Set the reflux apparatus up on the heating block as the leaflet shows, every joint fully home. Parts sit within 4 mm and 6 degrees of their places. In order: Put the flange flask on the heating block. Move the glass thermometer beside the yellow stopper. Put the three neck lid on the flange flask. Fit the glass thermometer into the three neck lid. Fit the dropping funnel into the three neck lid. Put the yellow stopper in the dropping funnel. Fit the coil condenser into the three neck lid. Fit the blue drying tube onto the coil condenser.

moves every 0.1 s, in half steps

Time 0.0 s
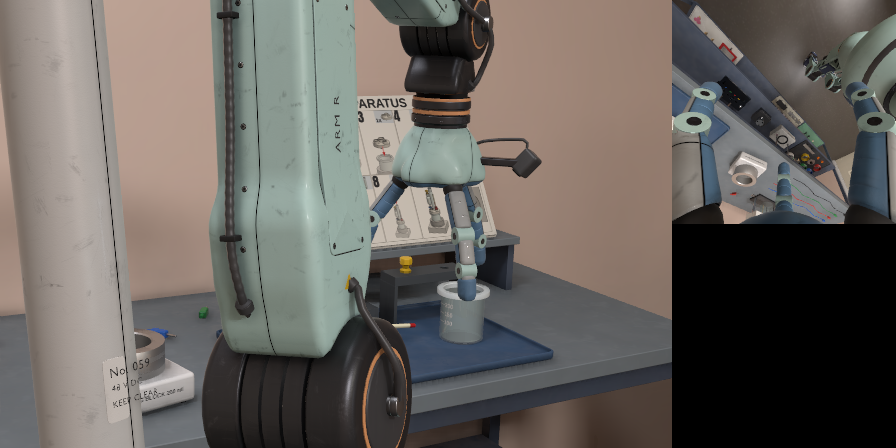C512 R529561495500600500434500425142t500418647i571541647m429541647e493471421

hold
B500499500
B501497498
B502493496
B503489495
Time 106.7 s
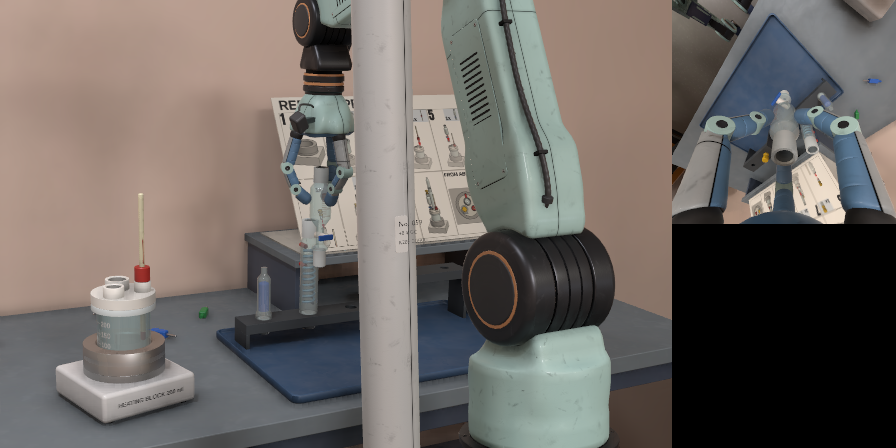C512 R495562596500600499435501576026t500479646i519511646m482511646e538478525

R450480441498494499500
R450480441499494502500
R453480440499496502500
R453482440499496502500
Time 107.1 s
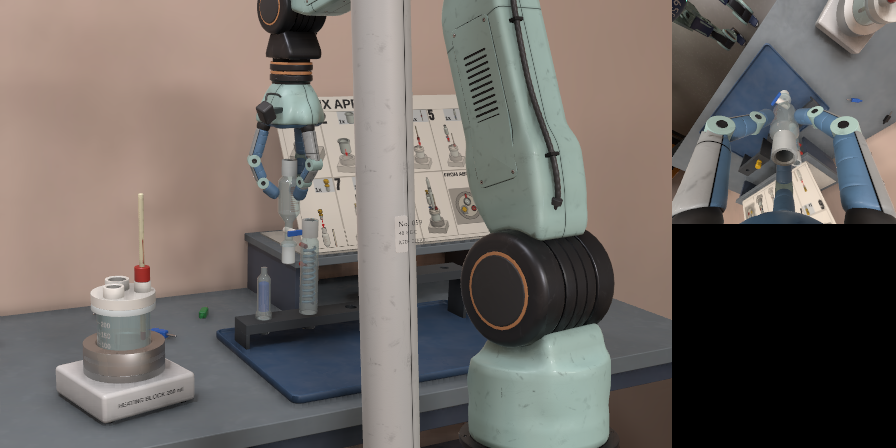C512 R484557583500600499433501574026t500479646i519511646m482511646e538476519

R452482442500494500500
R451484444498494499500
R447486442497496501500
R445488443499496502500
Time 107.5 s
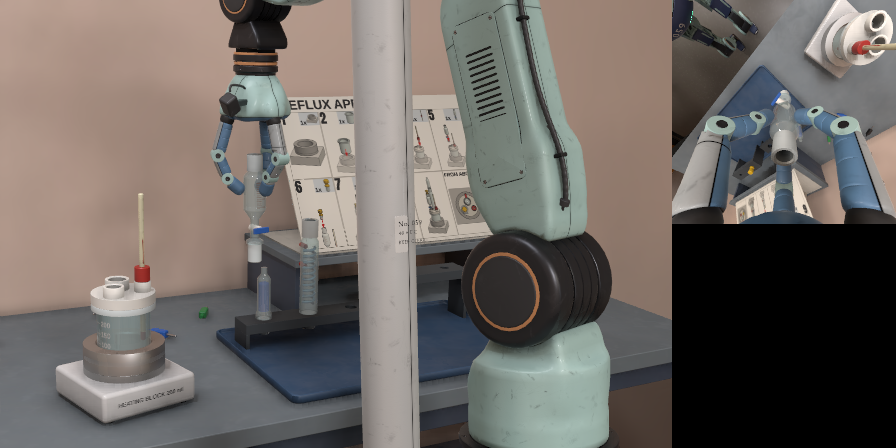C512 R475554572501600499430501571026t500479646i519511646m482511646e537475515

R444490445499496502500
R443494447
R442496449498496499500
R440498448
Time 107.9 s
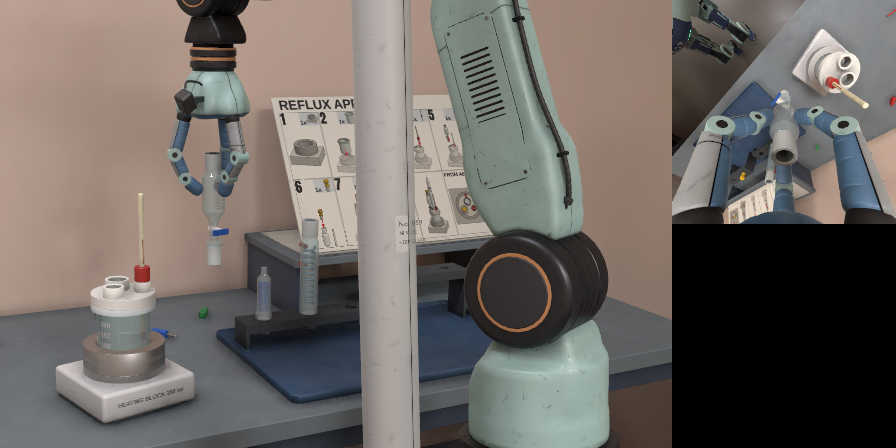C512 R461553559501600499428501569026t500479646i519511646m482511646e533476514

R438498449499496502500
R441498452
R444500459499498502500
R446502468
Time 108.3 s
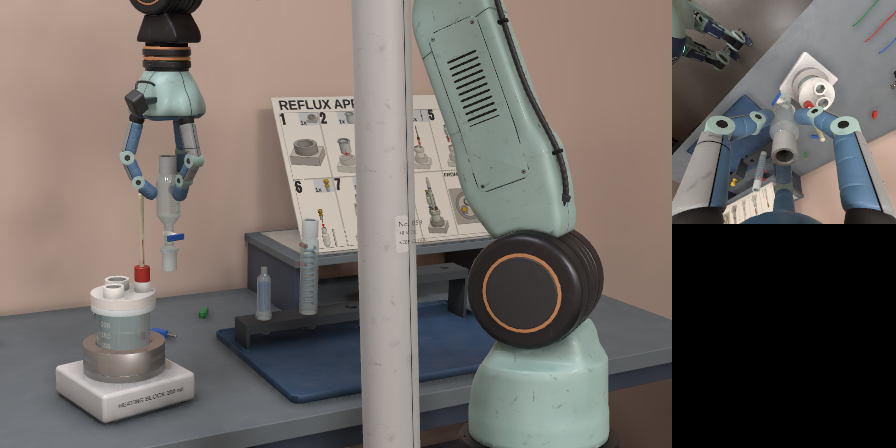C512 R448552549500600499427501568026t500479646i519511646m482511646e527478514

R450502479500498500500
R455504492
R457504502499498502500
R461504513
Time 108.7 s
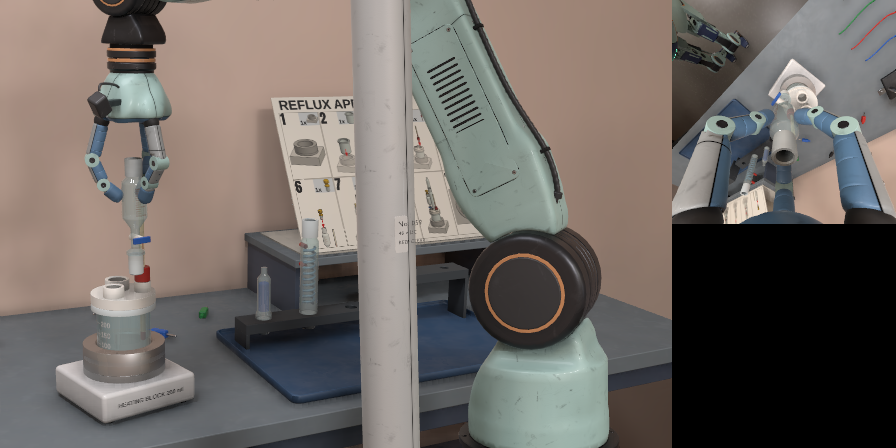C512 R438553548500600499426501567026t500479646i519511646m482511646e518481515

R465506519
R471508520
R476510518
R482510514
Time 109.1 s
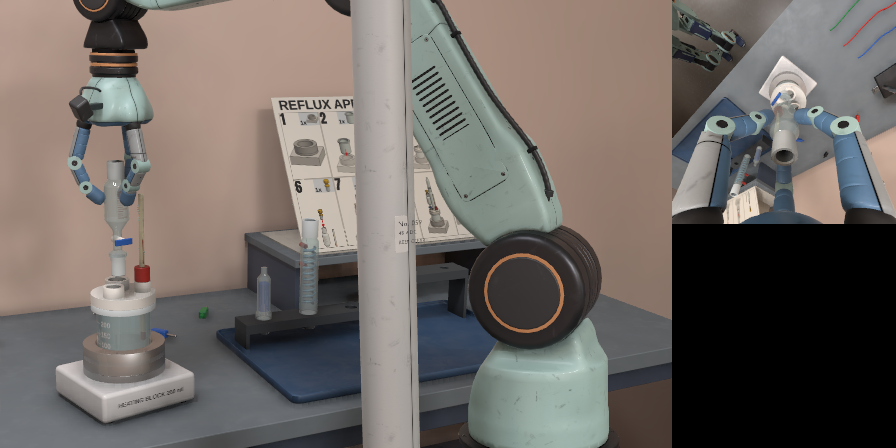C512 R432555552500600498426501567026t500479646i519511646m482511646e512486518

R489510510
R492512507
R496510505
R499506502
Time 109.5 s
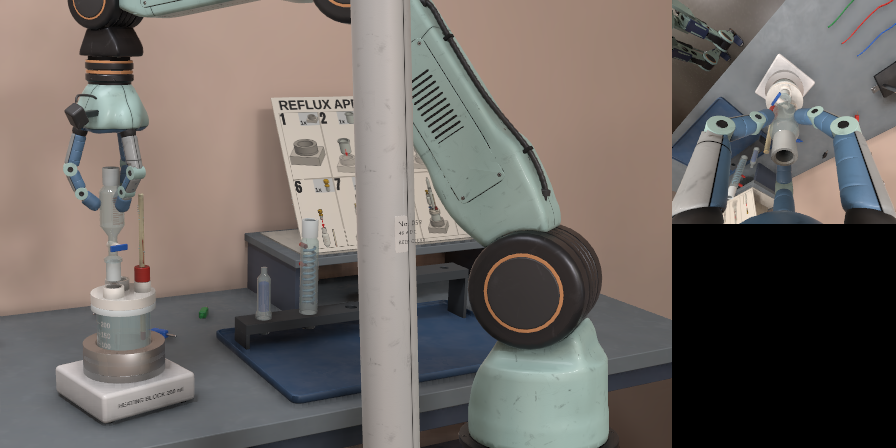C512 R430557554500600499426501567026t500479646i519511646m482511646e510487520

hold
R500502500
hold
R500500500
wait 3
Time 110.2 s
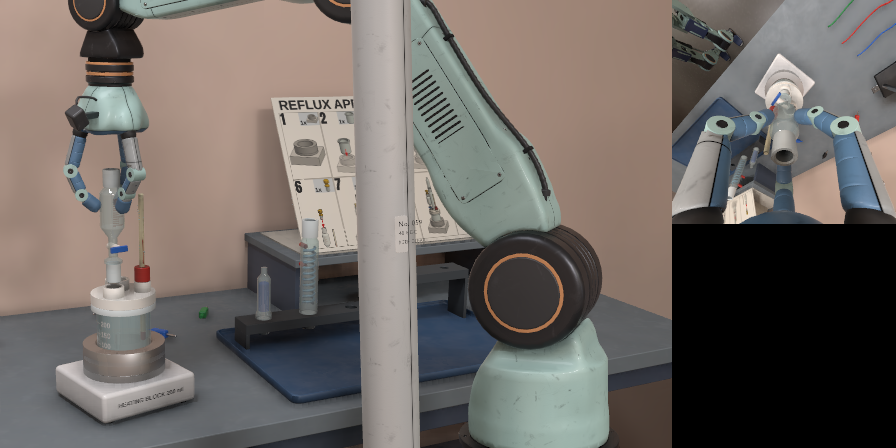C512 R430558554500600499426501567026t500479646i519511646m482511646e510487520

R500500500
R499502502501502498500
R499504502499502497500
R499504502499500497500
R499502502501500498500
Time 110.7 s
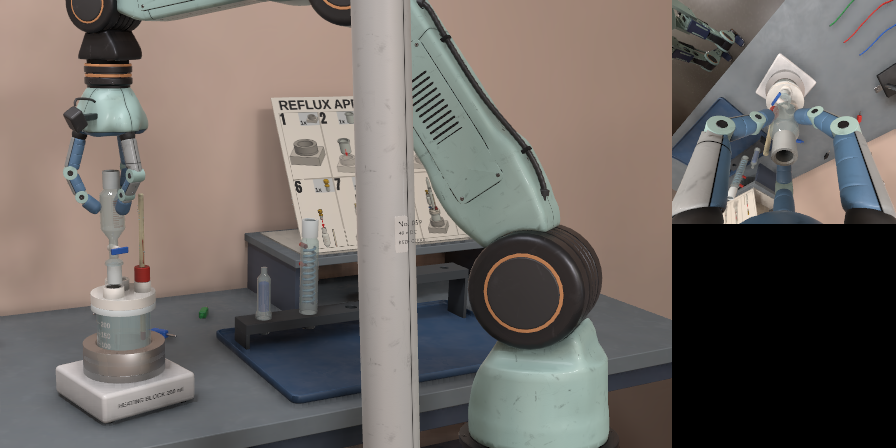C512 R430558554502600498426502567026t500479646i519511646m482511646e509488520

R500502500
R500504500
R500506500
R499506502
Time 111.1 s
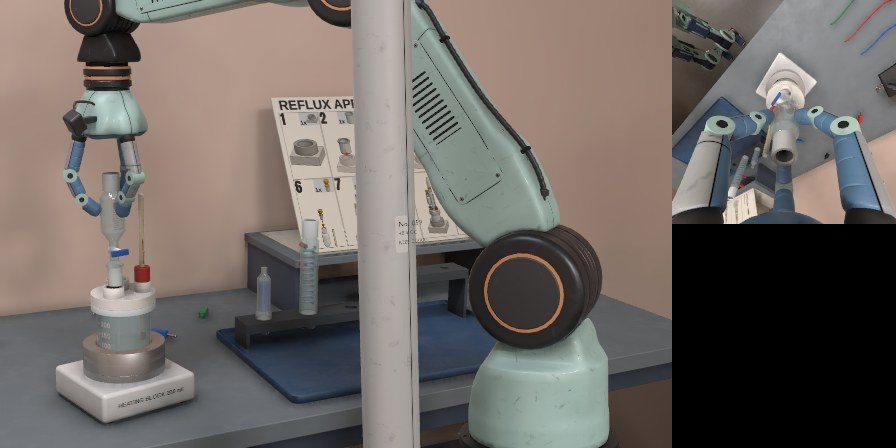C512 R430559554502600499426502567026t500479646i519511646m482511646e508488520

R500506500
R500506500
R500500500
hold
hold
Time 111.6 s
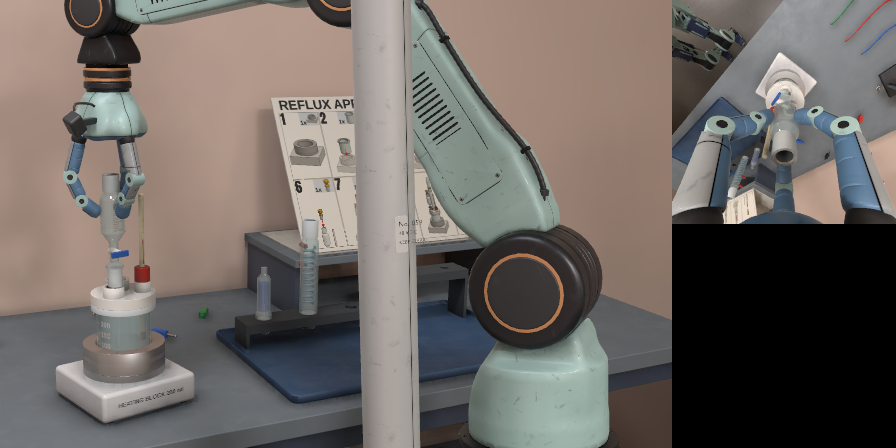C512 R430560554502600499426502567026t500479646i519511646m482511646e508489520

hold
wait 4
R502500501
hold
R500500500499502502500
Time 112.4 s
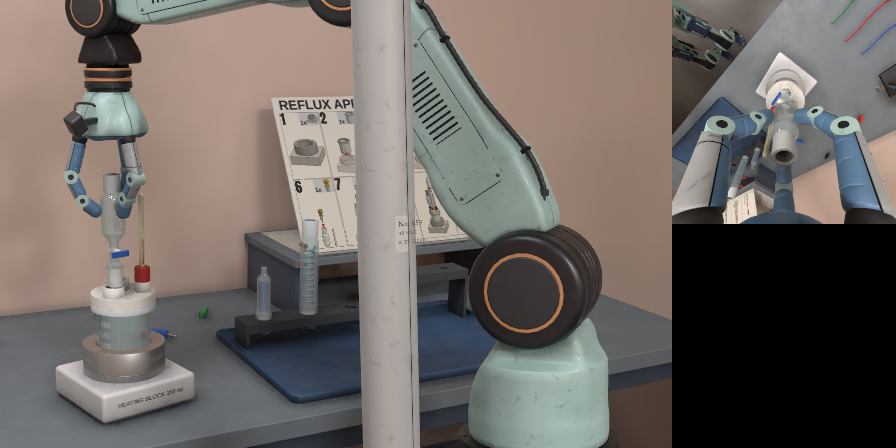C512 R430560554502600499426502568026t500479646i519511646m482511646e508488520

hold
R500500500499500502500
R500502500
R500504500
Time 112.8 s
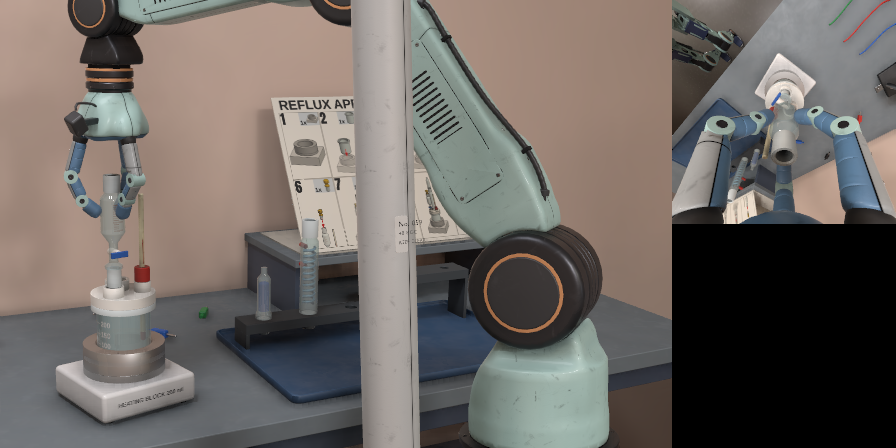C512 R430560554501600498427502568026t500479646i519511646m482510646e509488520

R500506500
R500508500
R499508502
R499506502
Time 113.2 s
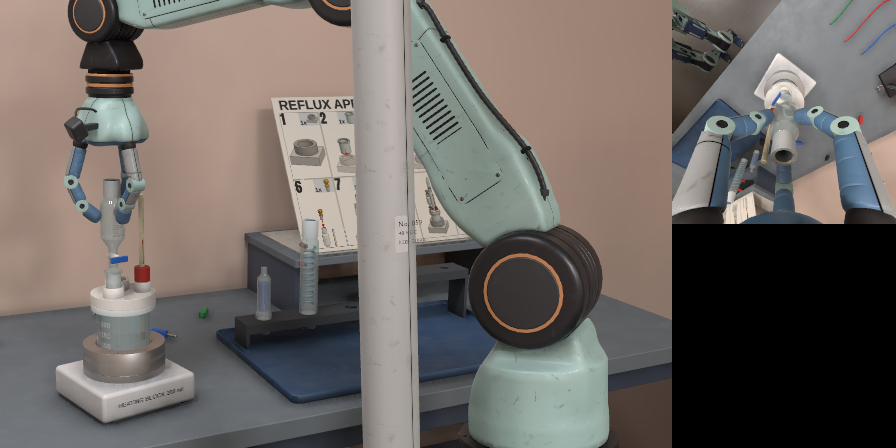C512 R430562554501600498427502568026t500479646i519511646m482510646e509488520

R500506500
R501506498
R501506498
R500506500
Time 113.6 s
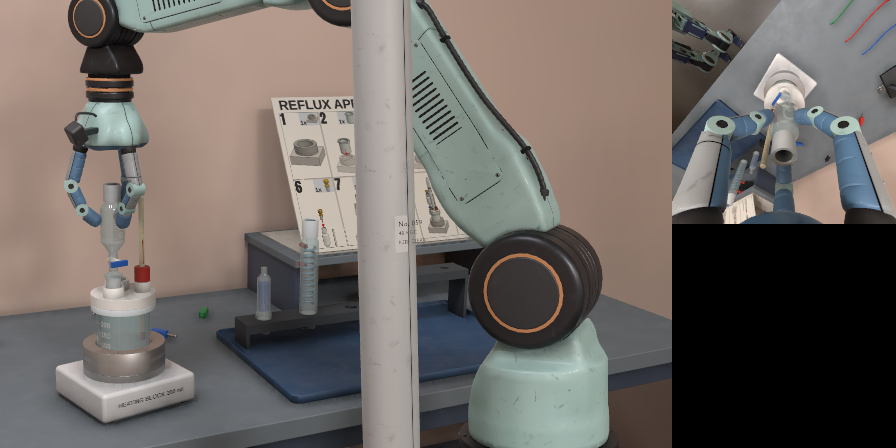C512 R430563554500600498427502568026t500479646i519511646m482510646e509488520

R500508500
R500508500
R500506500
R500506500
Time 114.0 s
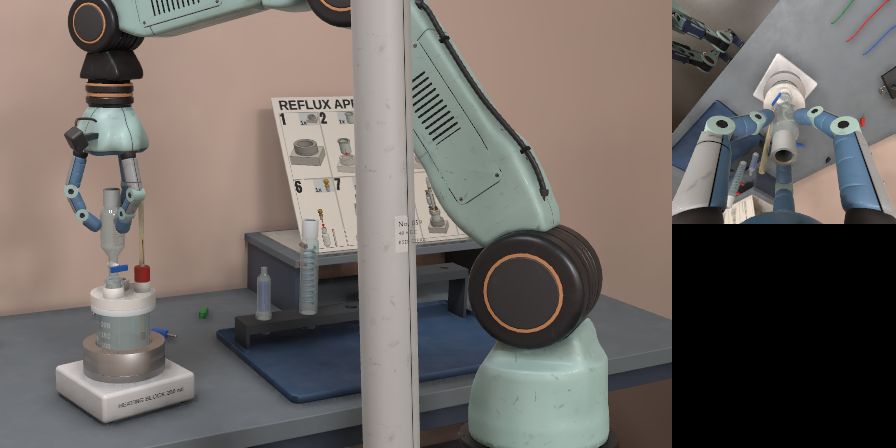C512 R430565554501600498427502568026t500479646i519511646m482510646e508489521

R500506500
R500506500
R500506500
R500506500
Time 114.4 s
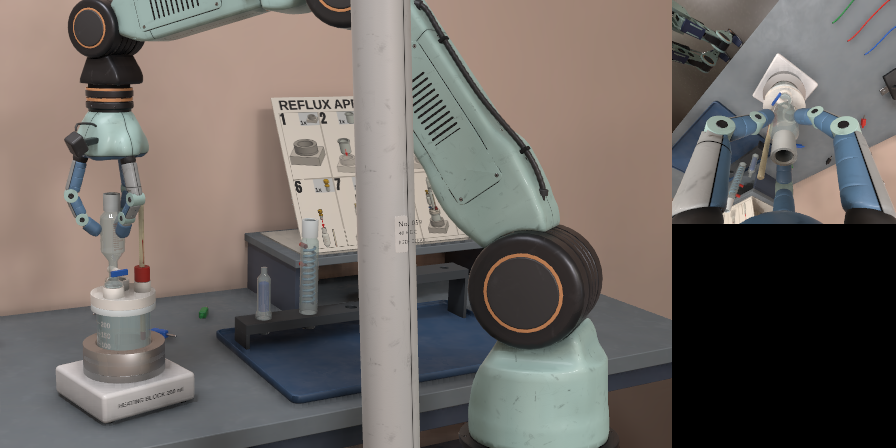C512 R430566554501600498427502568026t500479646i519511646m482510646e508489521

R500506500
hold
R500500500
Ri487493494m511494495
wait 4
Rt500507497i489494495m510495496
Rt500503499i495497498m504498499
Rt500499500i501500500m499500500
Rt500497500i502501500m498501500
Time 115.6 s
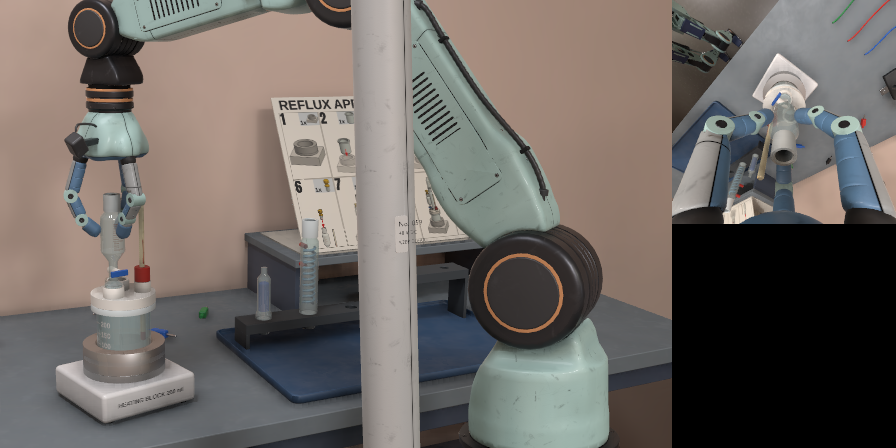C512 R430566554501600498427502568029t500477646i520511646m481511646e508489521

Rt500495500i504502500m496502500
Rt500493500i505504500m494504500
hold
hold
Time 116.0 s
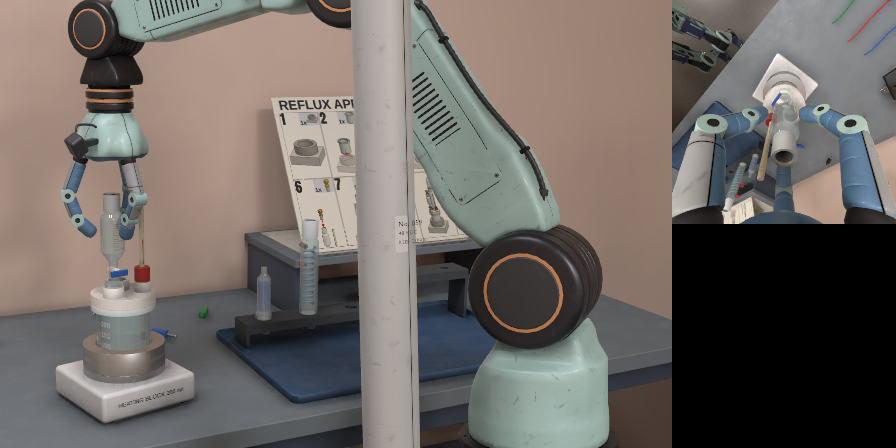C512 R430566554501600498427502568042t500470646i525515646m475515646e508489521

Rt500499501
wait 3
R500496500
R500490500
R500484500
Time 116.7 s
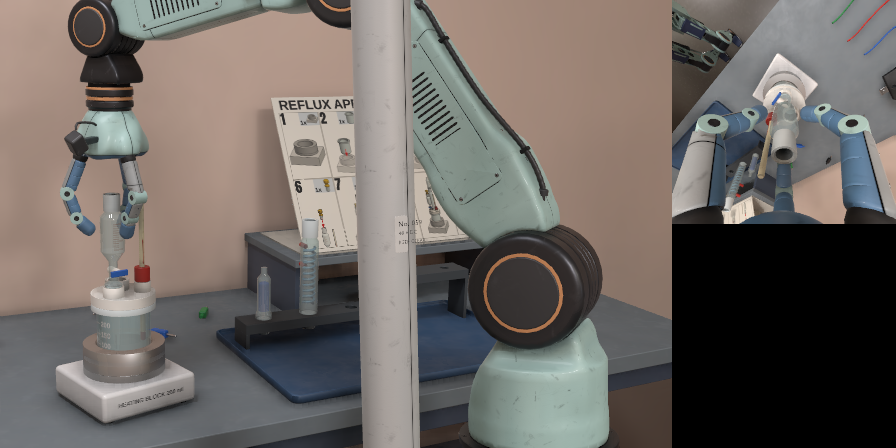C512 R430565554500600498427502568043t500470647i525515646m475515646e508489521

R500476500
R500468500
R501462498
R500458500
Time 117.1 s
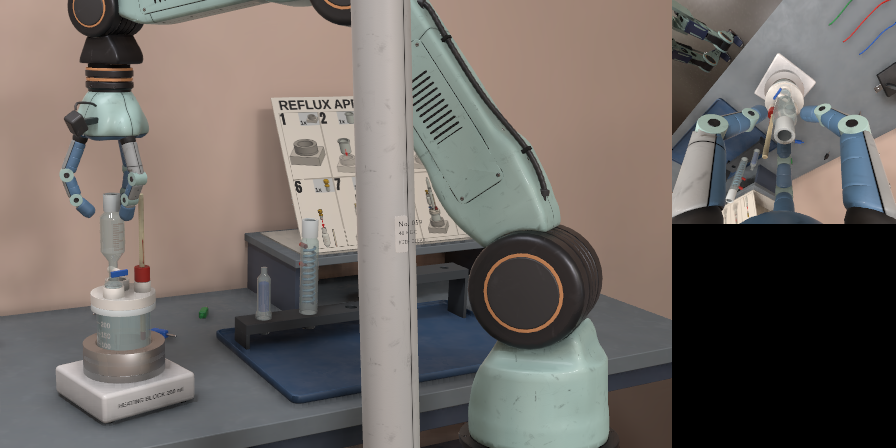C512 R430558554500600498427501568043t500470647i525515646m475515646e509488520

R502458501
R508462506
R517468515
R532476526
